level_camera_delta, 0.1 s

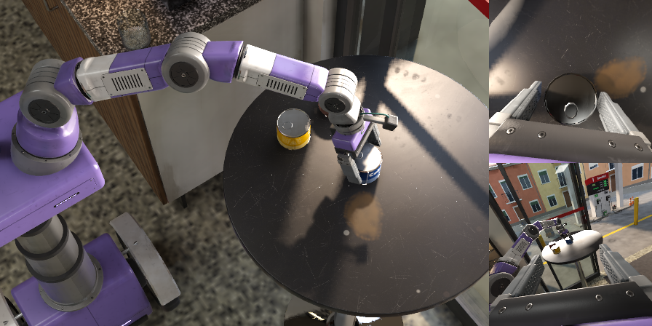R -536 1260 596, 96 7 26, 25 10 -96, 94. L 180 1538 878, 29 94 -16, -47 0 -88, 94. Camera 1585, -4 87 49, 100 5 0

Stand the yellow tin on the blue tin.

L499497500
